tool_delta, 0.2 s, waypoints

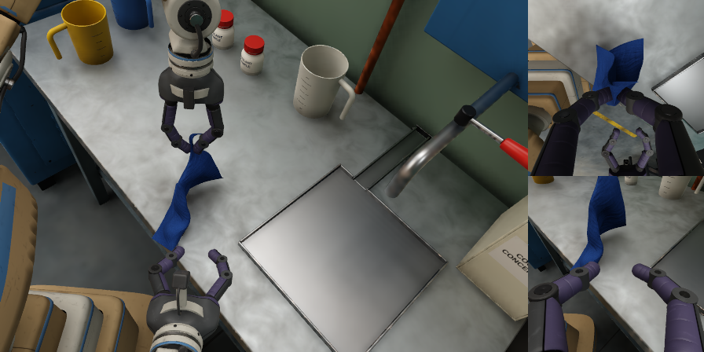R -36 598 228, 5 45 89, 100 0 -5, 36, tips 0 -26 146, 0 26 147. L -55 541 395, 0 98 -19, 100 0 -2, 0, tips 0 8 146, 0 -8 147. Camera 1490, 10 84 53, 99 -12 0

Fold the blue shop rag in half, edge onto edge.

R518505496500503500501t500500500i500500500 L499507456501494501500t500468478i500544466
